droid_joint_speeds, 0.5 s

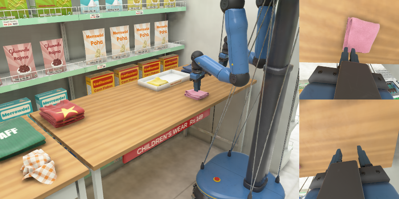R joints 20 -12 124 3 -105 -18, 365 -311 906, 14 0 -99, -3 -100 0, 50. L joints -14 -22 126 9 -99 14, 303 124 875, 5 -17 -98, -3 -98 17, 10. Torso joints 737. Base. Camera -518 1423 1454, 64 -66 -40, -72 -69 -1

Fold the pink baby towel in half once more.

[0.00, 0.00, 0.00, 0.00, 0.00, 0.00, 0.47, -0.28, 0.07, -0.15, -0.17, -0.01, 0.23, 1.00, 0.000, 0.000, 0.000, 0.000]
